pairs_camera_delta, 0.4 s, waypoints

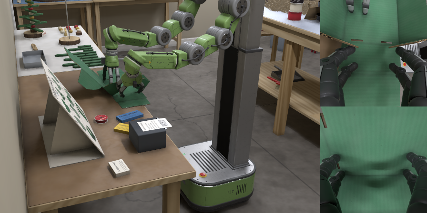R -259 -129 1961, -7 92 38, 38 38 -84, 120, tips 18 -69 146, 18 68 146, -18 67 147, -18 -67 147. L -145 -80 1788, -14 46 88, 92 -25 28, 74, tips 18 48 150, 18 -42 150, -18 -40 149, -18 40 150. Base. Camera 1574, 1 -91 -42

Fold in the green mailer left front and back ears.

R: position x=+4 y=+18 z=+7 rotation rx=-2.0 ry=+0.0 rz=-0.8 grip=-15 thumb thumb_x=+0 thumb_y=+30 thumb_z=+4 index index_x=+0 index_y=-19 index_z=+4 middle middle_x=+0 middle_y=+1 middle_z=+0 ring ring_x=+0 ring_y=+0 ring_z=+0 | L: position x=-1 y=-4 z=+9 rotation rx=-6.2 ry=+0.6 rz=+2.2 grip=+44 thumb thumb_x=+0 thumb_y=+14 thumb_z=-3 index index_x=+0 index_y=-31 index_z=-7 middle middle_x=+0 middle_y=-22 middle_z=-3 ring ring_x=+0 ring_y=+22 ring_z=-3 | base forward=+0 left=+0 turn_left=+0.0
